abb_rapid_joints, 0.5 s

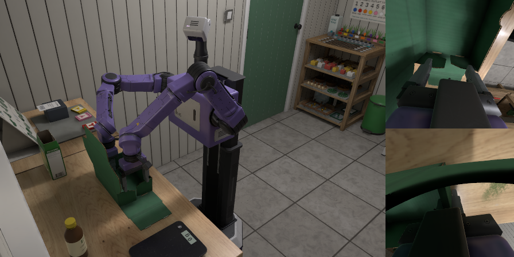R joints 99 25 75 91 -53 -95 93, 509 -60 21, 0 -1 -100, 0 -100 1, 13. L joints 149 0 13 101 6 -58 -58, 503 163 84, 0 0 -100, -100 2 0, 84. Torso joints 706. Base. Camera 903 1035 904, -53 -67 -52, -79 61 1
T_ROB_R: MoveAbsJ [99.3,24.8,75.0,91.1,-52.9,-95.3,93.1], vmax, fine, tool0;
T_ROB_R: g_MoveTo 13.0;
T_ROB_L: MoveAbsJ [149.2,0.3,13.5,100.8,6.1,-58.1,-57.9], vmax, fine, tool0;
T_ROB_L: g_MoveTo 84.3;
Set_torso [706.1];
Set_base [0.0,0.0,0.0];

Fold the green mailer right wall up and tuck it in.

T_ROB_R: MoveAbsJ [98.2,24.4,74.6,90.2,-54.2,-93.9,92.1], vmax, fine, tool0;
T_ROB_R: g_MoveTo 6.4;
T_ROB_L: MoveAbsJ [147.9,0.1,13.2,101.0,5.5,-56.3,-58.5], vmax, fine, tool0;
T_ROB_L: g_MoveTo 85.3;
Set_torso [704.9];
